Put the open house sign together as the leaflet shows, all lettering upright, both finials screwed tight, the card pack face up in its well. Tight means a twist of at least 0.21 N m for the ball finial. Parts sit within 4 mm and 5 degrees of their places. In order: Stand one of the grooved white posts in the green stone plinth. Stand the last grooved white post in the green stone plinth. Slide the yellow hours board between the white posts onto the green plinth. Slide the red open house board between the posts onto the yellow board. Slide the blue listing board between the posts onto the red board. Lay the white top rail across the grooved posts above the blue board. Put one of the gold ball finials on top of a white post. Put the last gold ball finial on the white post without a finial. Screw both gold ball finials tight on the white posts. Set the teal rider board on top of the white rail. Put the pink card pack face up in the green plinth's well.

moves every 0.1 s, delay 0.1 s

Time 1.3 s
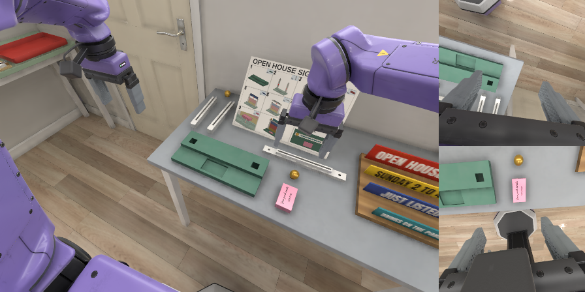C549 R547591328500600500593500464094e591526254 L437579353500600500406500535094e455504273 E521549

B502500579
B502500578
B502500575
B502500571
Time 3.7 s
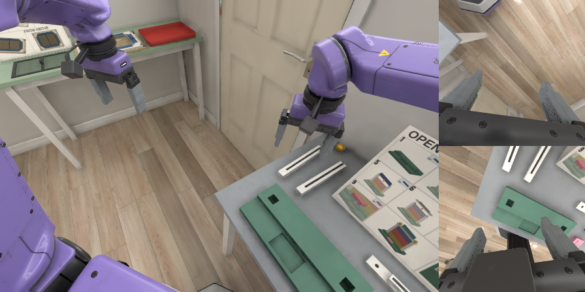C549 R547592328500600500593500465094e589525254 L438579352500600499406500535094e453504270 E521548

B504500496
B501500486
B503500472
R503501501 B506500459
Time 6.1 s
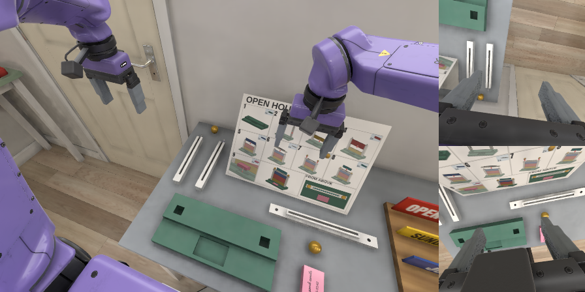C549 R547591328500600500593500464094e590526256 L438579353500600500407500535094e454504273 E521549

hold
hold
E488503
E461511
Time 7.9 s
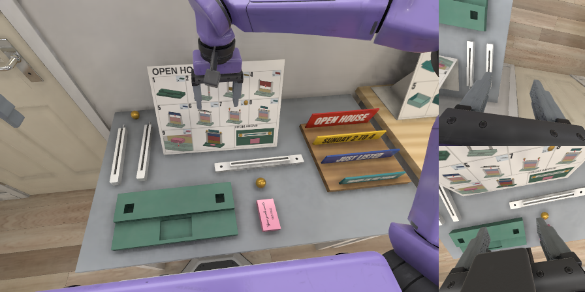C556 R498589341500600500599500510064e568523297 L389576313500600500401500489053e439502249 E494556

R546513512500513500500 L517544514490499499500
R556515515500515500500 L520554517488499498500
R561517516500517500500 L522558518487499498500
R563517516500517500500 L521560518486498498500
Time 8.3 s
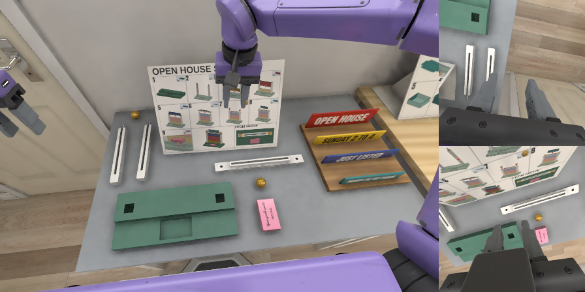C556 R511592345500600500600500498032e578524296 L393589317501599490401500488047e439505259 E494556

R563517515500518500500e535508489 L521560517485498498500e498534552
R563517515499518499500 L522560517484498498500
R563517516500517499500 L523559518484498498500
R563518516500517499500 L524559519484499498500
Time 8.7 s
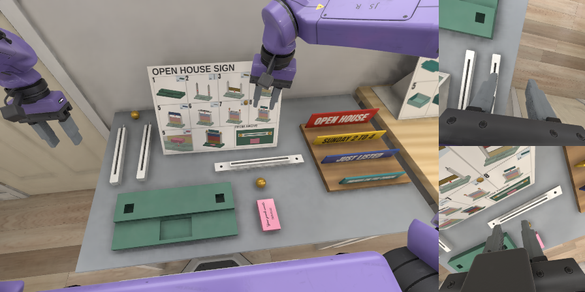C556 R532598350499600500597501478032e591527292 L400609323504596472401500486047e437516276 E494556

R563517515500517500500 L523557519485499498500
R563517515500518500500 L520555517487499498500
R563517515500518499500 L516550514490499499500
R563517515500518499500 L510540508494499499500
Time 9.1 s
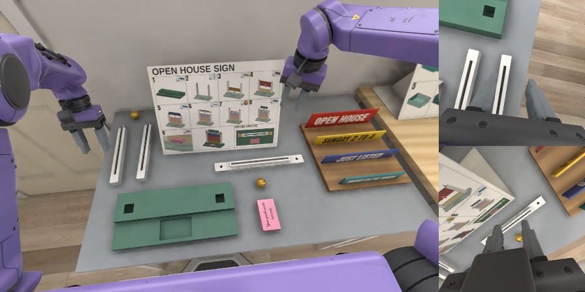C556 R552604355499600500591501459032e601532288 L408628330507589455401500485047e434533291 E494556

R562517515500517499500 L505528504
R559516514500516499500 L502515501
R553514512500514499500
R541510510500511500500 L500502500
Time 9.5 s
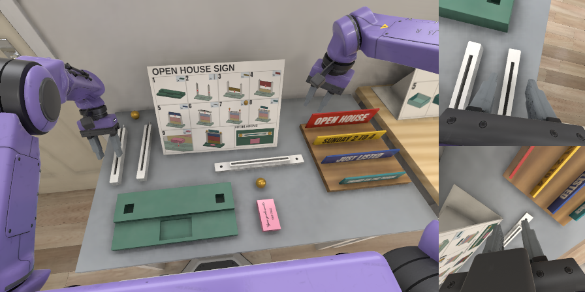C556 R573610361500600500581500441032e607537286 L410639332508586451401500484047e433543296 E494556

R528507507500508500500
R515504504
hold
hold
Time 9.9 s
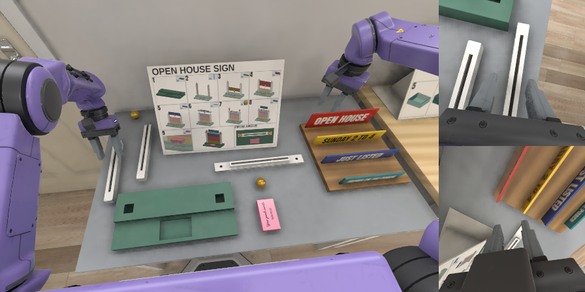C556 R584613364500600500574500433032e609540286 L410640332508587451401500484047e432543296 E494556

hold
hold
L500500493498500500500
L500501484496500500500
L500501471494500499500
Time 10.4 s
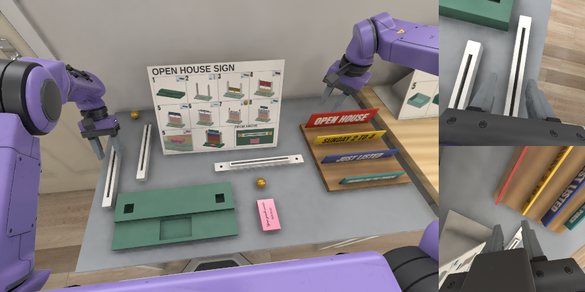C556 R585613364500600500574500433032e610540286 L410640331508587451401500484047e433543296 E494556

L501501462492500499500e507490496
L501503457491499499500e507491496
L501507458491499499500e506495498
L501517469
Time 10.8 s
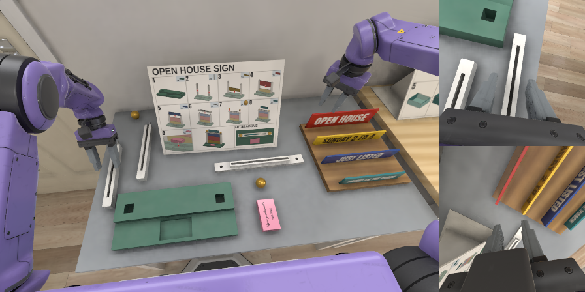C556 R585613364500600500574500433032e610540286 L411640321509582444401500483047e434540295 E494556

L500525482496500499500
L500526492
L500522498
L500516499
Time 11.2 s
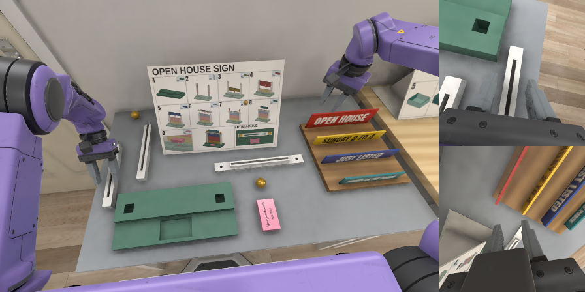C556 R585613364500600500574500433032e610540286 L411647313510579439401500483047e434543296 E494556

L500512500
hold
hold
hold
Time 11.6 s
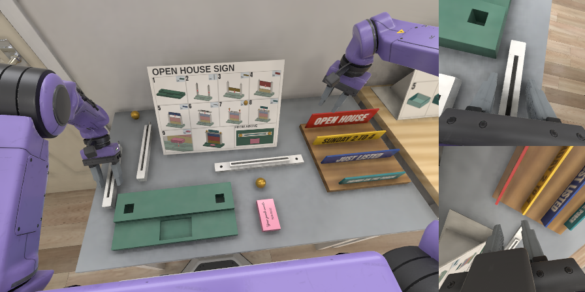C556 R585613364500600500574500433032e610540286 L411652312510579439401500483047e433546297 E494556

L500500500500500500460
L500500500500500500460
L500500500500500500460
L500500500500500500490
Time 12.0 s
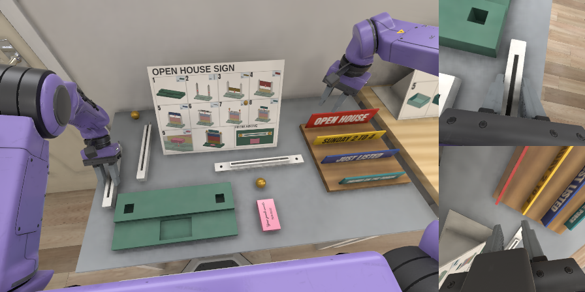C556 R585613364500600500574500433032e610540286 L411652313510579439401500483025e433546297 E494556

L500499500500500500490
L500494500500500500490
L500486500
L500475500
L500468500
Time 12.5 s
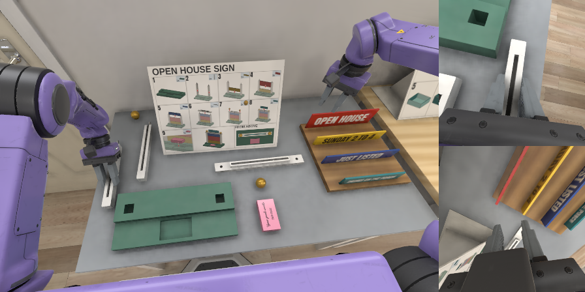C556 R585613364500600500574500433032e610540286 L411650312511579439401500483025e434545297 E494556

L500470499
L500477499
L500487500
L500494500
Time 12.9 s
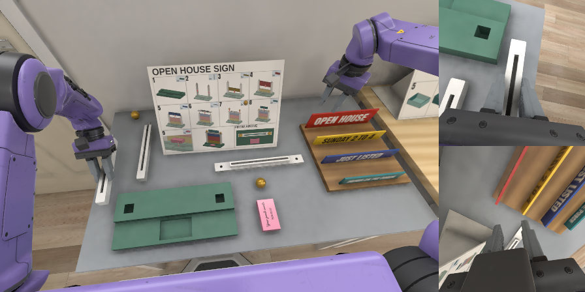C556 R585613364500600500574500433032e610540286 L411641313510579439401500483025e434538294 E494556

hold
L500499500
hold
hold
L505496500502502499500
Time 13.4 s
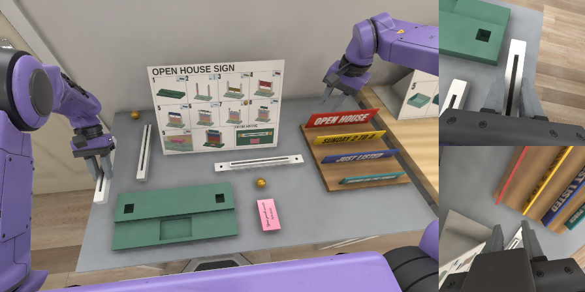C556 R585613364500600500574500433032e610540286 L411639312510579439401500483025e434537294 E494556

L511492501505504497500
L521485503509508494500e513477486
L530480503512511491500e515470480
L536479505514513489500e514468477
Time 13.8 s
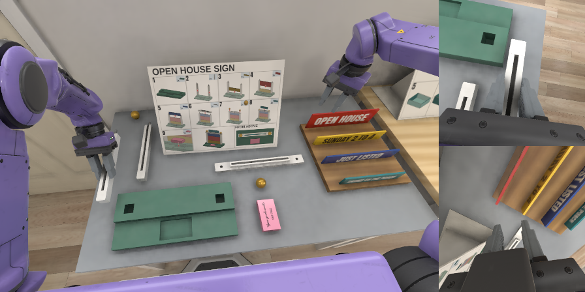C556 R585613364500600500574500433032e610540286 L415637313510582444401505489025e436534291 E494556

L538482505515514488500e511470476
L539487507516514488500
L539490507516514487500
L539492508516514487500
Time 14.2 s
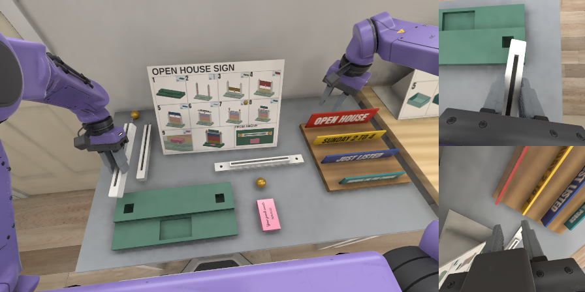C556 R585613364500600500574500433032e610540286 L428631315514589457402518507025e441523284 E494556

L540493508516515487500
L540494508516515488500
L540495508516514488500
L540495508516514488500
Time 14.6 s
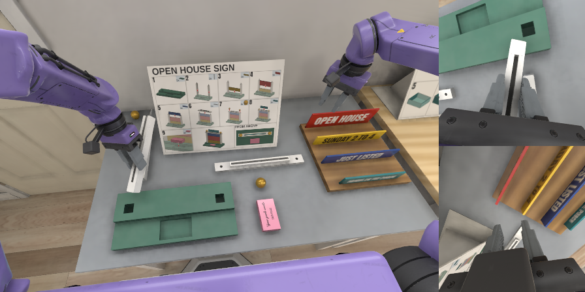C556 R585613364500600500574500433032e610540286 L441629318520594471408529528025e441517278 E494556

L541496508516514487500e492490488
L540496507516514487500
L540496506516514487500
L539495505516515488500
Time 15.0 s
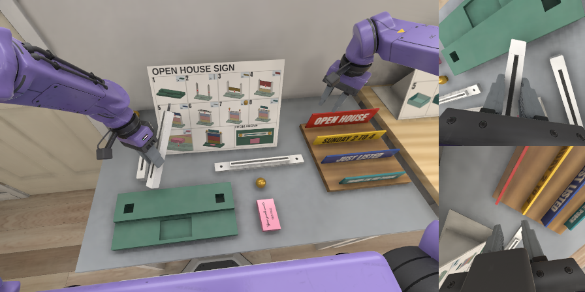C556 R585613364500600500574500433032e610540286 L454628320530594484419534548025e438514273 E494556

L539495503516515488500
L538494500516515488500
L538494499517514487500
L537493496516514487500
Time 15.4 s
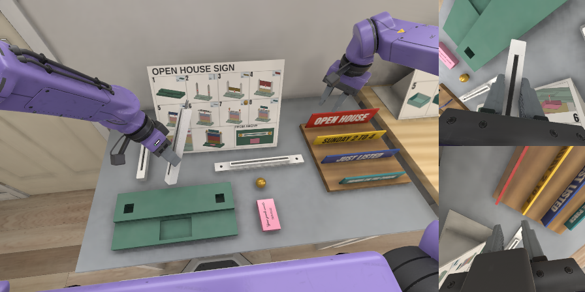C556 R585613364500600500574500433032e610540286 L467626321541591495434533567025e433512271 E494556

L535493493516514487500
L534493489516514487500
L533492486516514487500
L531492482516514488500
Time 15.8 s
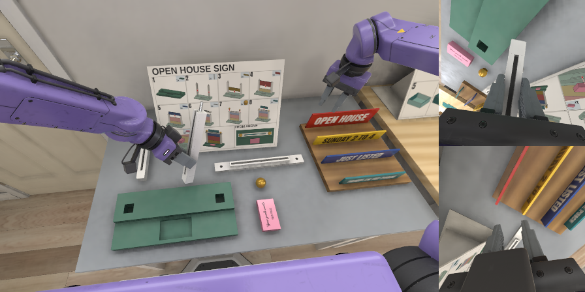C556 R585613364500600500574500433032e610540286 L479624319554584504450528582025e423513270 E494556

L529491478516514488500
L528491473516515488500
L527491471516515487500
L526492469516515487500
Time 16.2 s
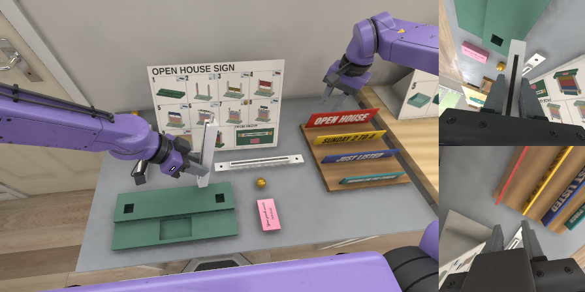C556 R585613364500600500574500433032e610540286 L489621312565575509468516593025e410518270 E494556

L525495470515514488500
L521500475513511490500
L516506481510508492500
L509512488506505495500
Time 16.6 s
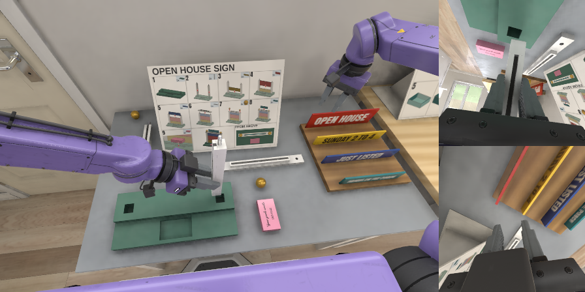C556 R585613364500600500574500433032e610540286 L498620303576565510484503599025e397529273 E494556

L504516494
L501513498
L500508499
hold
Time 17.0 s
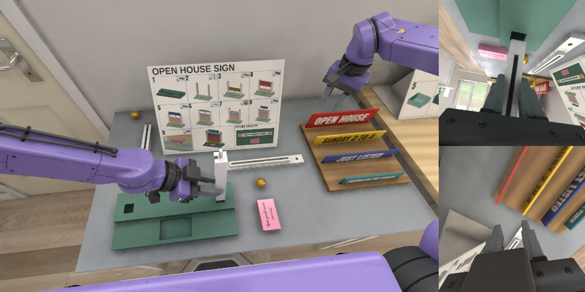C556 R585613364500600500574500433032e610540286 L499625301578562510487500599025e393539276 E494556

hold
hold
L500500500
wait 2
L500503500
L500506499500501499500
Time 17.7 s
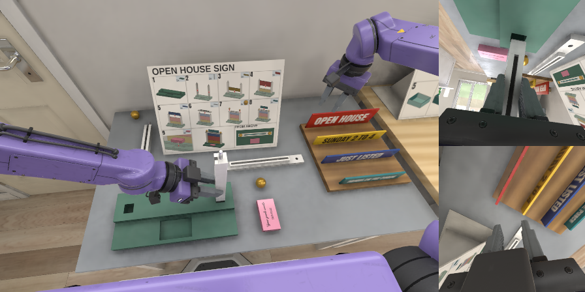C556 R585613364500600500574500433032e610540286 L499625300578562510487500599025e393539277 E494556

L500507499
L500507500
L500508500
L500510500
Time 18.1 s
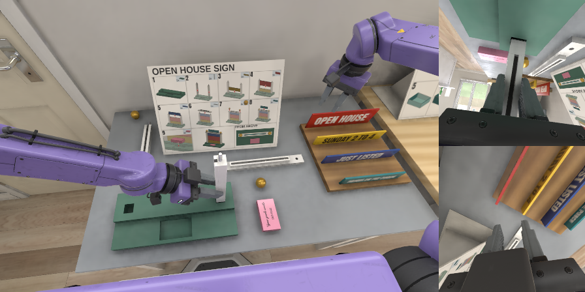C556 R585613364500600500574500433032e610540286 L499628300579561509488500599025e392542278 E494556

L500513500
L500515500
L500515500
L500513500
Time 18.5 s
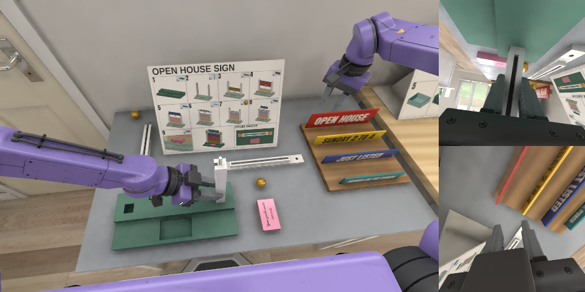C556 R585613364500600500574500433032e610540286 L499632300579561509488500599025e392546280 E494556

L500509500
hold
hold
hold
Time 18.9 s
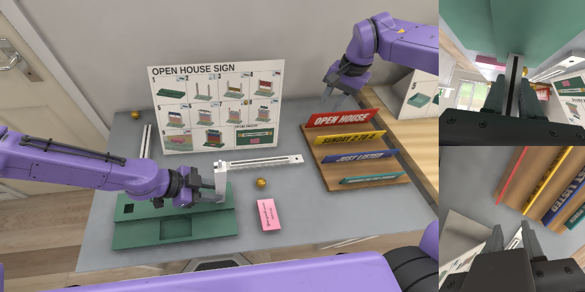C556 R585613364500600500574500433032e610540286 L499635300579561509488500599025e391549281 E494556

L500501500500500500523
hold
hold
hold
R501500499500501500500 L499499499
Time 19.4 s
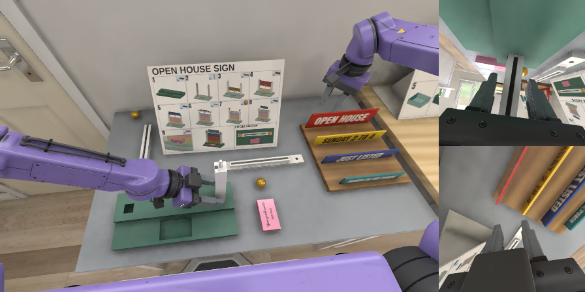C556 R585613364500600500574500433032e610540286 L499635300579561509488500599048e391550281 E494556

R507503498500503500500 L494493499
R515508497500507500500 L486488499
R528516494500513500500 L478483502498498502500
R539521492500518500500e514510489 L471482507496496503500
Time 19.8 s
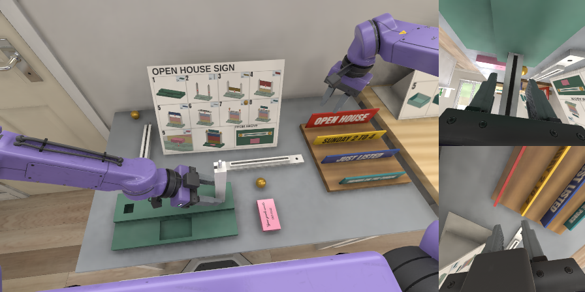C556 R587614363500600500572500431032e611540285 L497633300579561509488500599048e390548279 E494556

R544524490500522500500 L467487518493493506500
R544523490500524499500 L464493528489489509500e521454485
R539519492500524499500 L463499536486486511500
R535515494500524499500 L463501541485485512500
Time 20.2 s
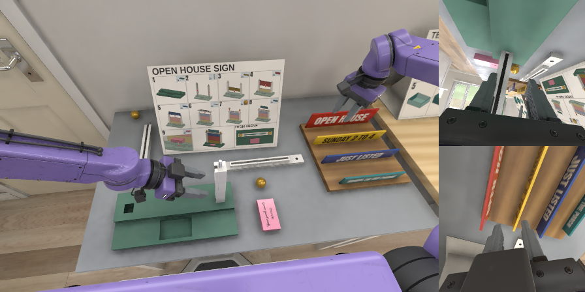C556 R600621361500600500554500416032e616544281 L487629305575566510481506598048e390536272 E494556

R532512494500524500500 L464503542485484513500
R529510495500524500500 L466503542486484513500
R526513496500522500500 L467504541486484513500
R522516497500519500500 L467504540486485513500
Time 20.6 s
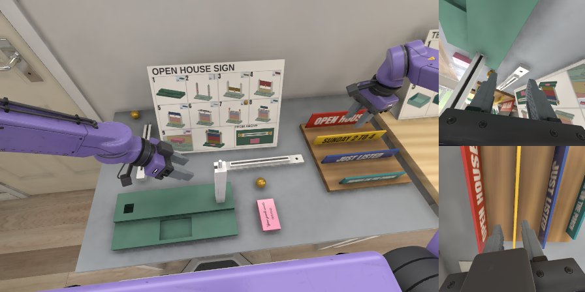C556 R611625359500600500529500404032e619547278 L475630318563577510463519591048e404523272 E494556

R514520498500513500500 L467505539485485513500
R507519499 L467505537485485512500
R502513499 L468504534485484512500
L468504530486484512500e539505516
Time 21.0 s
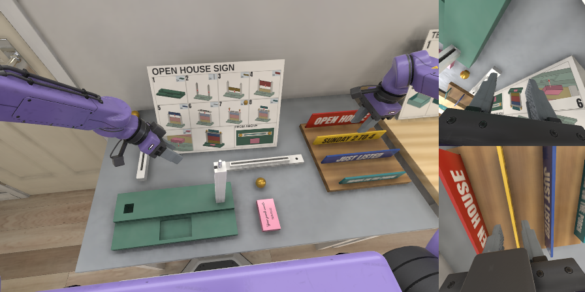C556 R617631358500600500512500401032e620550278 L464631331550586505445527579048e418520276 E494556

L468503526486485513500
L468503520486485513500
L469501511486485513500
L469500501485484513500
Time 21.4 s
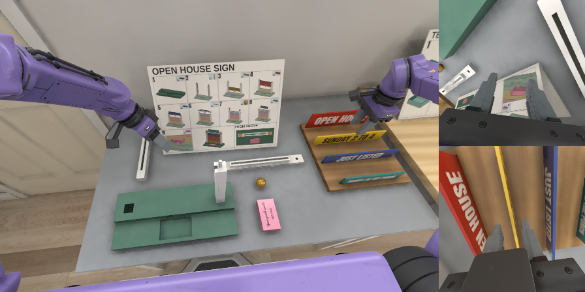C556 R617633358500600500511500401032e620551278 L453632340537593498428530563048e430522282 E494556

R499500500 L472500493485484512500
L475499489485485512500
L480500489486485512500
L483500492485485513500
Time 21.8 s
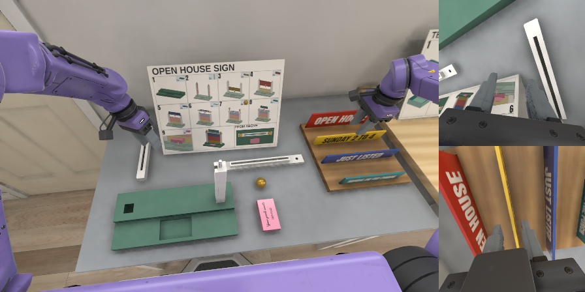C556 R617633358500600500512500401032e620551278 L444632339525596487414529543048e436523284 E494556

L485501494485485513500
L486501497485485513500
L488502498485485512500
L488502499485485512500
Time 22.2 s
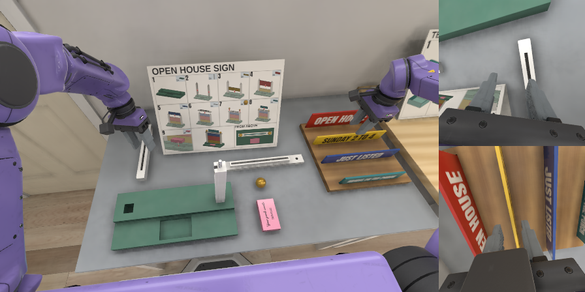C556 R617633358500600500512500401032e620551278 L438633336515595474405521523048e442527287 E494556

L489503499485485512500
L489504499486485512500
L490507499486486512500
L491511499488487511500
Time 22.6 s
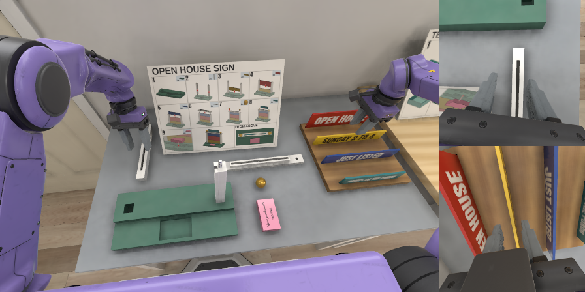C556 R617633358500600500512500401032e620551278 L435633336508591460401510503048e444534291 E494556

L494515499491491507500
L497517499
L499513500
hold
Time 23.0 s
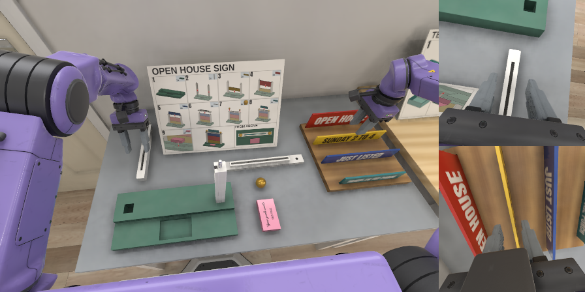C556 R617633358500600500512500401032e620551278 L432638336505587450400500491048e443542296 E494556

L500502500
hold
hold
R500506500 L500506500
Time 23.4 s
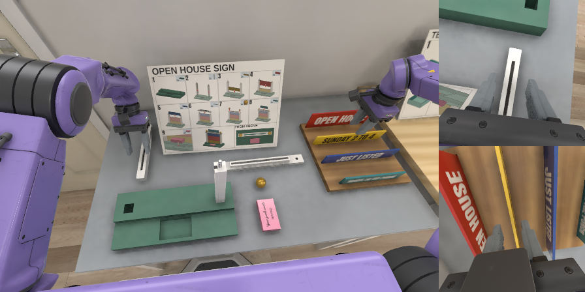C556 R617633358500600500512500401032e620551278 L432639336505586450400500490048e443543296 E494556

R500513499 L500513500
R500521499 L500522499
R500525499 L500527499
R500524499 L500526499
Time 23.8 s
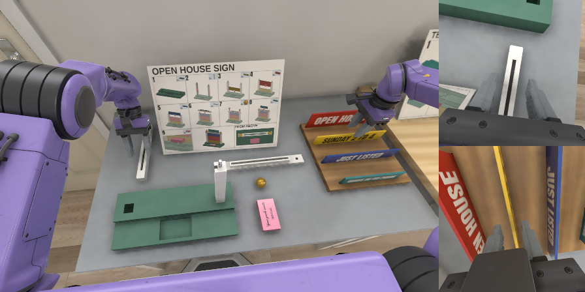C556 R617637358500600500512500401032e620552279 L432644336505586450400500490048e443545297 E494556

R500519499 L500520500
R500513500 L500514500
R500509500 L500510499
R500506500 L500506500
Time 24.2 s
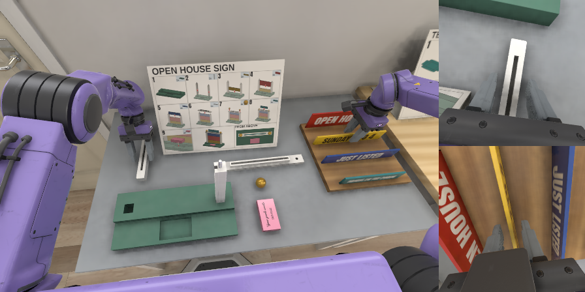C556 R617644358500600500512500401032e620555281 L432651336505586450400500490048e442550299 E494556

L500503500
hold
R500500500500500500468 L500500500501500500460
L500500500500500500460
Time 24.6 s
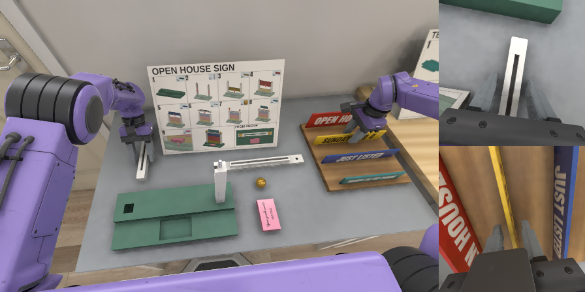C556 R617645358500600500512500401031e620555281 L432652336505586450400500490048e442551299 E494556

L500500500500500500460
L500500500500500500475
R500499500 L500499500
R500493500 L500494500e505497499
R500486499 L500486500
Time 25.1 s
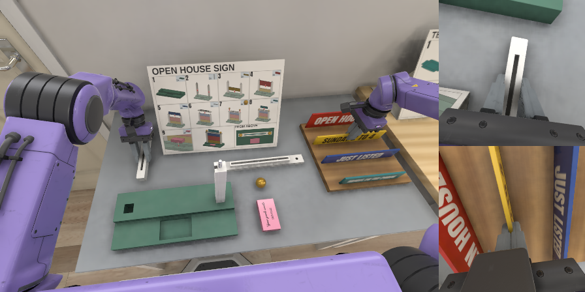C556 R617645358500600500512500401005e620555281 L432652336505587450400500490025e442551299 E494556

R500475499 L500475499
R500468499 L499468499
R500469500 L500470499
R500477500 L500477500
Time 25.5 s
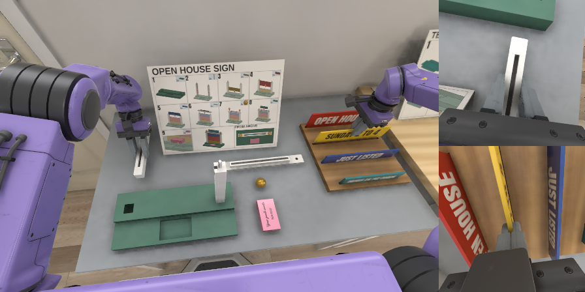C556 R617637358500600500512500401005e620553279 L432644336505587451400500490025e444547298 E494556

R500487500 L500487500
hold
hold
hold
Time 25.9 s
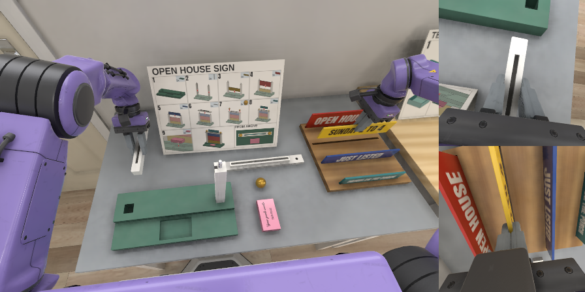C556 R617633358500600500512500401005e620551278 L432640336505587450400500490025e444543296 E494556

L493495503500503499500
L485489507501507498500
L471480513501513497500
L461474517501517495500
L454470520501521495500
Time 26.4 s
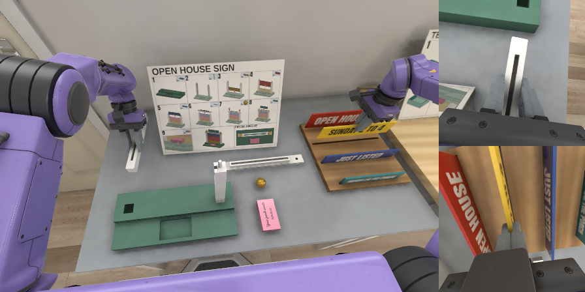C556 R617633358500600500512500401005e620551278 L428637337503587450400502497025e441543296 E494556

L453469519501523494500
L458472514501524494500
L466476509500524494500
L474481503500523494500
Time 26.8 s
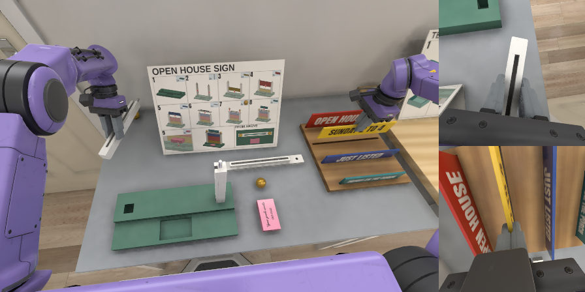C556 R617633358500600500512500401005e621551278 L414627344497587451403509522025e433543296 E494556

L480484498499523494500
L486488493499524494500
L490490490499524494500
L494492487498524495500
